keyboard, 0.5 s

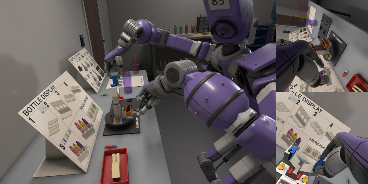R -128 256 768, 0 100 -4, -100 0 -4, 8, tips 15 31 125, 15 65 125, 7 45 63, -10 43 56. L -18 317 532, -67 74 -9, 3 -9 -100, 11, tips 15 -28 124, 15 -66 125, 6 -44 74, -10 -40 66. Base. Camera 1354, -3 41 91, 100 7 0

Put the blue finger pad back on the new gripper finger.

R> d1 f11 x8 L> x1
